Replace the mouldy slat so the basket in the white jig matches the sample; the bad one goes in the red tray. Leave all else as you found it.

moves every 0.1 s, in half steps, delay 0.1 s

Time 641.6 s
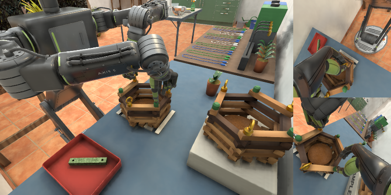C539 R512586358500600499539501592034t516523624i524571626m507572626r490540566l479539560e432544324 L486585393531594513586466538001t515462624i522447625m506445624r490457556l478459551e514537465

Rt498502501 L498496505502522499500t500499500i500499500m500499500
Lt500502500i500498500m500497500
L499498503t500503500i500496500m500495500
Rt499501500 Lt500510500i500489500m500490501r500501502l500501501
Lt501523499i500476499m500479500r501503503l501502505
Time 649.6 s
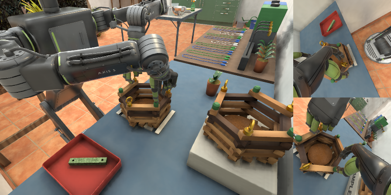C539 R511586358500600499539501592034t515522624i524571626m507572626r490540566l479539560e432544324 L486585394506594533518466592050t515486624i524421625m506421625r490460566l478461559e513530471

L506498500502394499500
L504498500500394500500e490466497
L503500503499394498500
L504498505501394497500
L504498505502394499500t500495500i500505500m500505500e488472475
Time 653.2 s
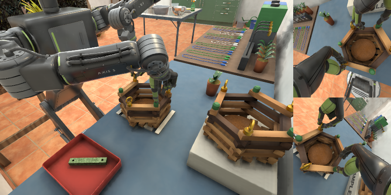C539 R511586358500600499539501592034t515522625i524571626m507572626r490540566l479539560e432544325 L487585394466594501406466500001t515460624i523448625m506440623r490460558l479461553e509518465

Rt500501500 L497498493498606501500r499499498l500499499e511520532
L495498493498606501500e511524528
L493498494498606501500e512528523
L492498497498606501500r500498499l500499499e509528518
L490498497500606500500
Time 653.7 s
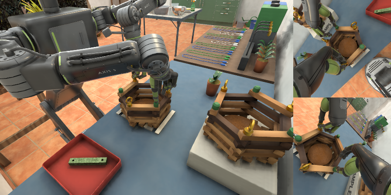C539 R512586358500600499539501592035t516522625i524571626m507572626r490540566l479539560e432544325 L487585394482594529450466580001t515460623i523448625m506440623r490459556l479460552e512524472

Rt499502500 L489498500500608500500
L489498500501608502500
Rt499502500 L490498502501606502500
L489498505500606500500e505526481
L490498506500606500500e503522475
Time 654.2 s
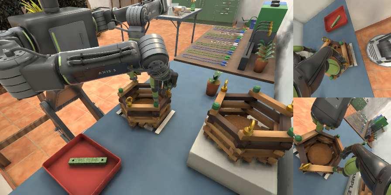C539 R512586358500600499539501592035t516522624i524571626m507572626r490540566l479539560e432544324 L487585393515594530541466585001t514460623i523448625m506440623r490457556l478459551e514533469

Rt498502500 L492498507501604502500e501518471
L492498507501588502500
L494498507502564499500t502489496i499507497m499503499l500499500
L496498506502536499500t501496499i500502499m500501500l500499500
Lt500501500i500499500m500499500l500501500
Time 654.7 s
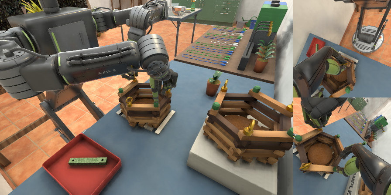C539 R511586358500600499539501592034t516523624i524571626m507572626r490540566l479539560e432544324 L487586393532594510589467532001t514461624i524448625m506440623r490457556l478458551e514537464

Lt500503500i500497500m501496500l500501500
Lt500504500i500495500m500494500
Lt501518500i501477500m500483501r500502504l501501503
Lt501524500i500474500m500481502r500501504
Lt501517500i499481500m500488501r500502507l501501506
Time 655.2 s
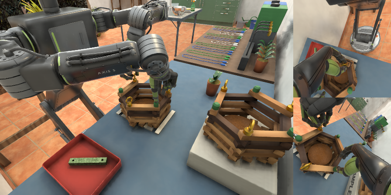C539 R511586358500600499539501592034t515523624i524571626m507572626r490540566l479539560e432544324 L486585394532594510590467529028t514473624i525433626m506428624r490458558l478460553e514537464

Li499493500m500497501r500500504
Li500499500m500501500r500500503l500500502
Rt499501500 Lr500500502l500500502
Lr500500502
L500498500500496500500
L500498500500476500500r500501501l501500501
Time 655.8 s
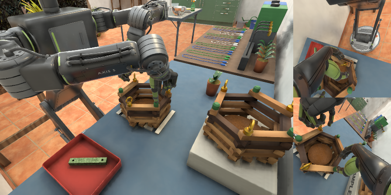C539 R511586358500600499539501592034t515523624i524571626m507572626r490540566l479539560e432544324 L486585394532594510589466530050t515486624i524421626m507421625r490459565l478461559e514537464

L499498498500450500500r500501501
L501498497502424499500e498478522
L503498497502404499500
L505498496499396498500
L505500496499394498500
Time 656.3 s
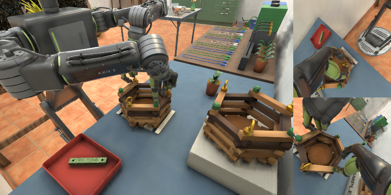C539 R511586358500600499539501592034t515522624i524571626m507572626r490540566l479539560e432544324 L487585394519594528553466578050t515486624i524421626m507421625r490460566l479461559e514532470

L504498498500394500500e493470516
Rt500501500 L504498500500394500500
L506498500500394500500
L505500502500394500500e489466494
L503500503500394500500
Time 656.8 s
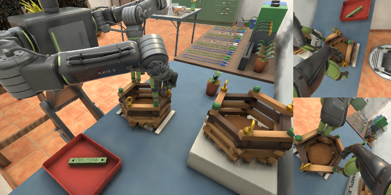C539 R511586358500600499539501592034t515522624i524571626m507572626r490540566l479539560e432544324 L487585394486594531462466586050t515486624i524421626m507421625r490460566l479461559e512524471

L503498503502394499500t500495500i500505500m500505500
L502498506502392499500
L502498506502392499500t500495500i500506500m500505500e487474468
L500498506502394499500t500496500i500506500m500505500
Rt499501501 L500498506502398499500t500497500i500506500m500505500
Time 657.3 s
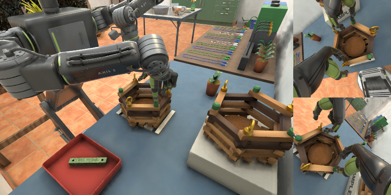C539 R511586358500600499539501592034t515522624i524571626m507572626r490540566l479539560e432544325 L487585394466594505407466513039t515481624i524427626m507426625r490460566l479461559e508517464

L500498504500414500500t500497500i500506500m500505500e489484472
L497500503500436500500t500496500i500506500m500505500
L499500503500464500500t500496500i500506500m500505500
Rt499501500 Lt500496500i500506500m500505500
Lt500496500i500506500m500505500
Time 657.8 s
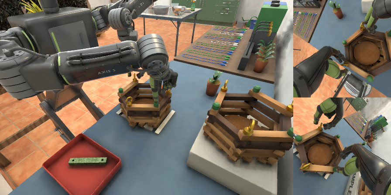C539 R511586358500600499539501592034t515523625i524571626m507572626r490540566l479539560e432544325 L487585394469594485416466459025t515475624i524436626m507435625r490460566l479461559e507514460

L498498501t500496500i500506500m500505500
Lt500496500i500506500m500505500
Lt500495500i500507499m500505500
Lt500495500i500507500m500500499
Lt500495500m500500499
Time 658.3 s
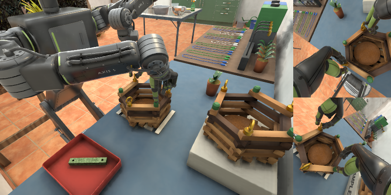C539 R511586358500600499539501592034t515522625i524571626m507572626r490540566l479539560e432544325 L487585394469594485416466459010t515469624i524446626m507440626r490460566l479461559e507514460

Lt500495500
Lt499495500
Lt500499500i499502499
Rt500501499 Lt501494498i498506498m499503499
L500498500500504500500t502488495i498508497m499506497r500500497l500500498
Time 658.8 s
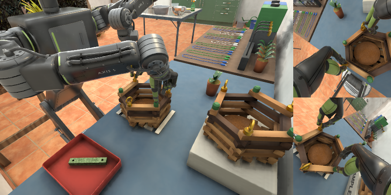C539 R511586358500600499539501592034t515522625i524571626m507572626r490540566l479539560e432544325 L487585394469594485416466459004t515465625i523451625m506440625r490460566l479461559e507514460

L499498498500524500500t502483494i498509497m499508497
L498498496500550500500r500500497l501500497
L500498494500578500500i497509496r500500497
L499498492498598501500l501499498e509514529
L494498491498604501500r500500497l500500498e511516532
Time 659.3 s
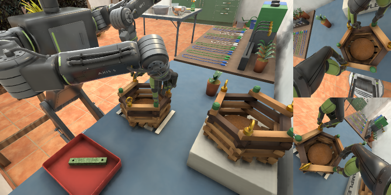C539 R512586358500600499539501592035t516522624i524571626m507572626r490540566l479539560e432544324 L488586394466594504406466510001t514463624i524452625m506442624r490460561l479460556e509517465

Rt499502501 L493496492498606501500e512524530
L491496493498608501500t503484494r500499497l500500498e513528527
L490496496499608503500e512530523
Rt498502500 L488496496499608503500e510532515
L487496499499606503500r499499498l500499498e510528513
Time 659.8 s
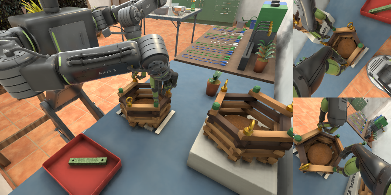C539 R512586358500600499539501592034t516522624i524571626m507572626r490540566l479539560e432544324 L488586393486594531459466584001t514463624i524452625m506442625r490459558l479460553e512524471

L486496502499606503500
L486496503499606503500
L488496507501606502500r500498499l500499499
L489496509500608500500e506528483
L490496508501608502500e504522477
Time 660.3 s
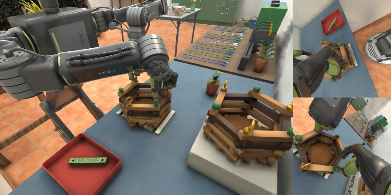C539 R511586358500600499539501592034t516523624i524571626m507572626r490540566l479539560e432544324 L487586393519594528549466580001t513463624i524452625m506442625r490457556l478458551e514532469

L493496509501604502500e501520471
L493496509501586502500e500514474
L494496507501564502500t504488496i498506498m500505498
L498496505502536499500t501496499i499502500m500501500
L499496503502512499500t500501500i500498501m500498500
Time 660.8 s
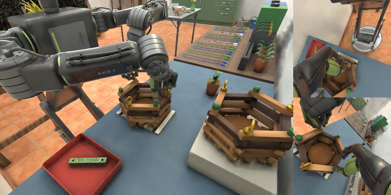C539 R511586358500600499539501592034t516523624i524571626m507572626r490540566l479539560e432544324 L486586393532594510589466530002t514464624i524451625m506442625r490457556l478458551e514536464

L499496503t499503500i500498501m500496500
Rt498500501 Lt500504500i500496501m500495500
Lt501517499i500474500m500484500r500502504l500501504
Lt501522500i500465498m500480501l500501503
Lt501515500i499474498m500487500r500502507l501502506
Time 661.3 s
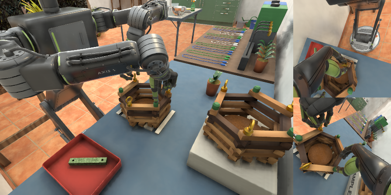C539 R511586358500600499539501592034t516522625i524571626m507572626r490540566l479539560e432544325 L486585394532594510590466529037t514480624i524429627m506426625r490459559l478459553e514536464

Li499491498r500500504l500500503
Rt498501500 Li500501500r500500504l500500503
Li500503500l500500502
Lr500500502
Rt498500499 L498498501500496500500
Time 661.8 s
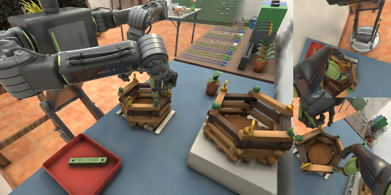C539 R511586358500600499539501592034t516523625i524571626m507572626r490540566l479539560e432544325 L486585394532594510590466529050t515486624i524421625m506421625r490459565l478460558e514536464

L500498500500476500500r500501501l501500501
L501498497500450500500r500501501
L503500497500424500500
L503500497502404499500l500501501e498476527
L503498497502396499500
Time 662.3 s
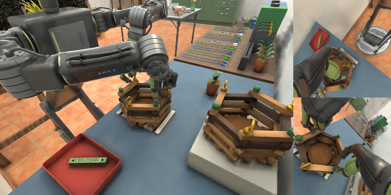C539 R511586358500600499539501592034t516522624i524571626m507572626r490540566l479539560e432544324 L486586394522594526561466572050t515486624i524421625m506421625r490460566l479461559e514533468

L505498496499394498500
Rt497501501 L506500498500392500500
L504498500500394500500e491466510
L505498502500394500500
L505498502500394500500
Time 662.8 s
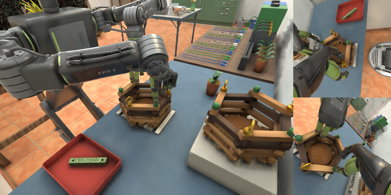C539 R511586358500600499539501592034t515522625i524571626m507572626r490540566l479539560e432544324 L487585394490594532471466590050t515486624i524421625m506421625r490460566l478461560e512525472

L505500502502394499500
L503500503502394499500t500495500i500505500m500504500e488468475
L502498504502392499500
L502498506502392499500t500495500i500505500m500504500
L502498506502394499500t500496500i500504500m501504500e485472467
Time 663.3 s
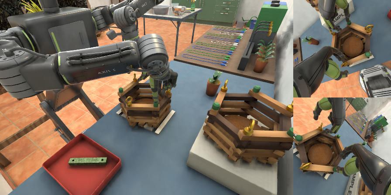C539 R511586358500600499539501592034t515523625i524571626m507572626r490540566l479539560e432544325 L487585394467594508409466523041t515481624i524426625m506425625r490460566l478461560e509518466

L500498506502398499500t500496500i500504500m501504500
L498498505499414498500i500504500m500504500
L497500503499436498500t500497500i500504500m500504500
L499498503502464499500t500497500i500504500m500504500
Lt500496500i500504500m500504500
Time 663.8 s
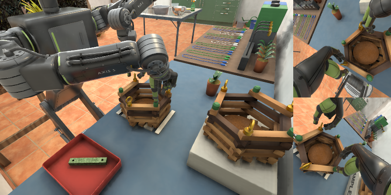C539 R511586358500600499539501592034t515523625i524571626m507572626r490540566l479539560e432544325 L487585394470594485415466459029t515476624i524432625m506431625r490460566l478461560e506514460

Lt500496500i500504500m500504500
Rt498500500 L500500500t500496500i500504500m500504500
Lt500496500i500504500m500504500
Rt498500499 Lt500496500i500504500m500504500
Lt500496500i500504500m500504500
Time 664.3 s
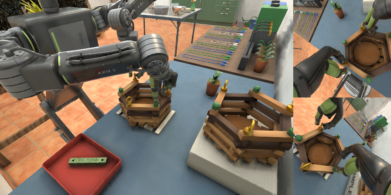C539 R511586358500600499539501592034t516522624i524571626m507572626r490540566l479539560e432544325 L487585394470594486415467458017t515470624i524439625m506437625r490460566l478461560e506514459

Lt500496500i500504500m500499500
Lt500496500i500504500
Lt500496500i500505500
Lt500496500i500505500
Rt497500501 Lt500496500i500505500
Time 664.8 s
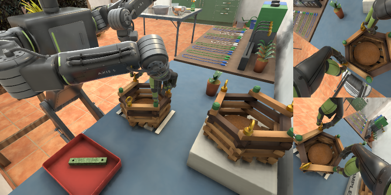C539 R511586358500600499539501592034t516522624i524571626m507572626r490540566l479539560e432544324 L487585394470594486415467459009t515465624i524445625m507436625r490460566l478461560e506514459

Lt500496500i500504500
Lt500496498i499502499m500503499l500500499
Lt501492497i499503498m500505499r500500497l501500497
Lt501493497m500504499
Lt501492497r500500497l501499497
Lt502490497i499504499m499504498r500500497l501499497
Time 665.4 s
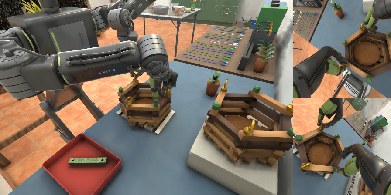C539 R511586358500600499539501592034t515522624i524571626m507572626r490540566l479539560e432544325 L487586394470594486415467459004t515462624i524448625m507437625r490460563l479461557e506514459

Rt498501501 Lr500500497
L500498500498504501500t502487496i498506498m499506498r500500497l500500498
L500498500498526501500t503484494i498507497m500508497r500500497l500500498
Rt498500500 L499498498500552500500t503483493i498508496l500500498
L498498496501578502500t503482493i498510496m500508497r500499498l500499498e510512524
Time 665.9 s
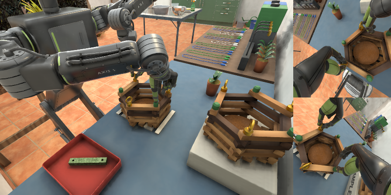C539 R511586358500600499539501592034t515523625i524571626m507572626r490540566l479539560e432544325 L487586394468594490410466471002t515461623i523448625m506439624r490460559l479460553e507515461

L498498494499600503500
L496498495498608501500t502482492i497512495l500499499e512520536
L494498496498610501500t502481493r499499499l500499499
L494498496498610501500t503479491i497513494m499507497
L492498497501610502500t503478491i497514494m499508497r500499499e512528523
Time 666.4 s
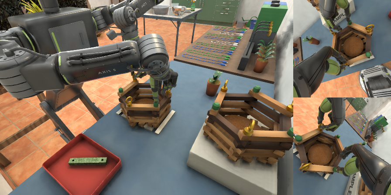C539 R511586358500600499539501592034t516522625i524571626m507572626r490540566l479539560e432544325 L487586394473594521425466557001t515460623i523447625m506441624r490459557l478459551e511521470

Rt498501499 L491498499501610502500r500498499
L489498500498610501500
L490498502498610501500e508528503
L491498504501610502500
L491500506501610502500
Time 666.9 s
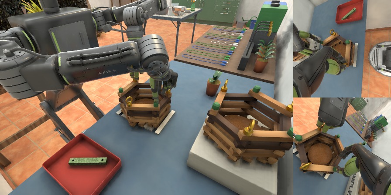C539 R511586358500600499539501592034t516522624i524571626m507572626r490540566l479539560e432544324 L487585394505594533511467594001t516460624i523446626m506442624r490457556l478458551e513529472

L491500506501606502500
Rt497500501 L494498507503590501500t501479491i497516493m500505498e504518477
L494498507503568501500
L496500506502538499500
Lt500479490i500517492m500502499
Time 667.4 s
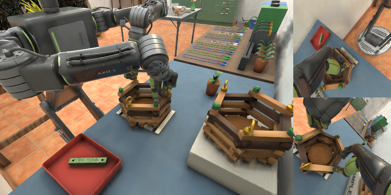C539 R511586358500600499539501592034t516523624i524571626m507572626r490540566l479539560e432544324 L487586394527594519575467557000t516460624i520446626m506445623r490457556l478458551e514535468

hold
Lt499479490i498514494m500502499
Lt499477490i494511495
Lt502477490i494513494m500502499
L499498503
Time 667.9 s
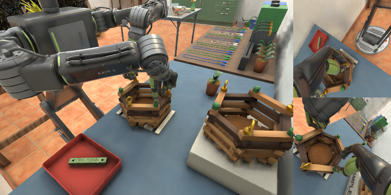C539 R511586358500600499539501592034t515523624i524571626m507572626r490540566l479539560e432544324 L487586394528594519577467555001t513460623i524447625m506443624r490457556l478458551e514535468

Li495515493
Lt502483493i496511495
Lt501494498i500504499m500501500
Lt500501500i502499500m500499500
L499498503t500503500i501497500m500497500
